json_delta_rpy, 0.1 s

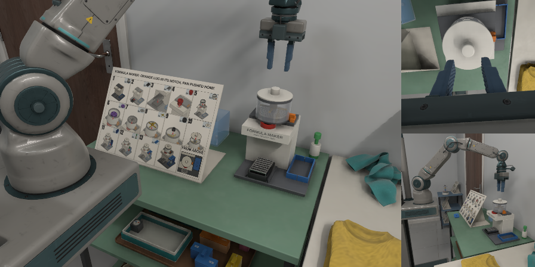R 601 -292 335, 0 0 -100, 0 -100 0, 36. Base. Camera -264 -489 582, 79 40 -47, 45 -89 0

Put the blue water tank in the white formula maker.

{"arm": {"position": {"x": 0.0, "y": 0.2, "z": 0.8}}}
